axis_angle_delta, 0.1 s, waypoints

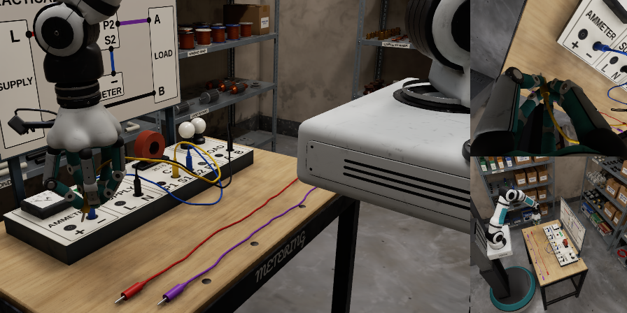R 462 305 941, -2 -3 -100, -30 -95 4, 10, tips 0 -26 143, 7 -4 145, 4 5 143, -4 5 143, -8 -4 145. Base. Camera -137 677 1267, 61 -71 -36, -76 -65 -1

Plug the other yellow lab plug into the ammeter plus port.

position: 2.4 -0.7 2.2; rotation: -0.73 0.28 -0.62 6.5; gripper: 1.6; thumb: 0.0 1.4 -0.8; index: -2.9 1.1 -2.4; middle: -1.5 -1.9 -1.9; ring: 1.6 -2.1 -2.1; little: 2.8 1.1 -2.4
base: 0.1 0.0 0.0
